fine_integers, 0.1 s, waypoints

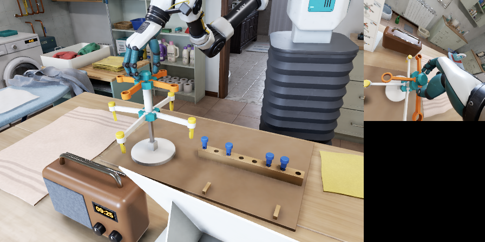R 524 -530 296, -1 -1 -100, 80 -60 0, 49, tips 15 15 124, 23 79 125, 6 79 125, -10 40 66, -21 39 59. Base. Camera 1229 -238 553, -84 -23 -49, -24 97 -4
52429,-53015,29560,28101,13956,-210,4946,1480,1464,12425,2344,7909,12524,610,7912,12508,-997,4040,6614,-2141,3917,5905,0,0,0

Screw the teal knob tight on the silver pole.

52424,-52947,29582,23930,20423,-58,4993,1468,1476,12426,2344,7897,12513,611,7927,12535,-1000,4044,6628,-2113,3923,5905,0,-4,0
